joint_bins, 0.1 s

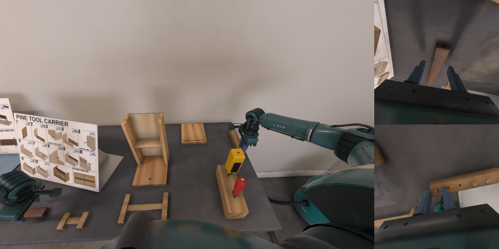R joints 54 63 -72 78 -103 73 -60, 464 -443 52, 0 0 -100, 96 -26 0, 26. L joints 63 64 -93 89 50 -72 116, 450 488 42, 10 45 -89, -97 23 0, 55. Torso joints 485. Base. Head -17 40. Camera 110 -25 602, 73 -23 -64, -30 -96 0

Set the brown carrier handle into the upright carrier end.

128 128 128 128 128 127 128 60 126 126 128 124 128 131 127 127 128 128 128 128 128 128
